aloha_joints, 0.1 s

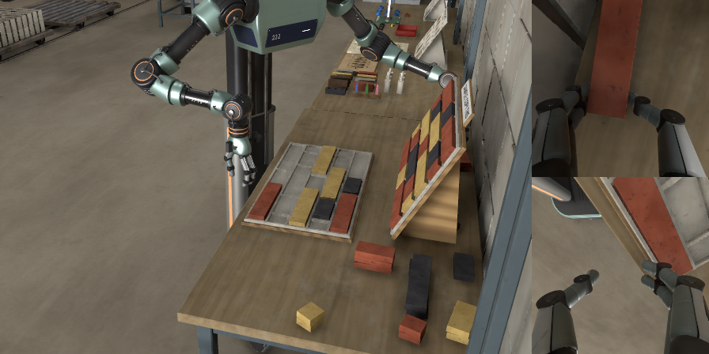R joints -29 49 125 42 -86 26, 286 -359 954, 0 0 -100, 100 1 0, 59, tips 0 -39 145, 12 37 146, -12 38 146. L joints 6 42 64 65 -62 21, 488 513 887, 35 -22 -91, -68 -73 -8, 43, tips 0 16 145, 12 -45 149, -12 -45 151. Torso joints 879. Base. Camera 1508 -1291 1791, -67 57 -48, 65 76 0
[0.098, 0.739, 1.118, 1.128, -1.077, 0.366, 0.34, 0.000, 0.016, 0.145, 0.012, -0.045, 0.149, -0.012, -0.045, 0.151, -0.506, 0.859, 2.190, 0.729, -1.508, 0.447, 0.47, 0.000, -0.039, 0.145, 0.012, 0.037, 0.146, -0.012, 0.038, 0.146, 0.879, 0.000, 0.000, 0.000]

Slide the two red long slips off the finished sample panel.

[-0.075, 0.802, 1.287, 1.146, -0.976, 0.588, 0.22, 0.000, 0.000, 0.138, 0.012, -0.025, 0.147, -0.012, -0.031, 0.150, -0.506, 0.860, 2.190, 0.729, -1.507, 0.447, 0.47, 0.000, -0.039, 0.145, 0.012, 0.038, 0.146, -0.012, 0.038, 0.146, 0.879, 0.000, 0.000, -0.001]
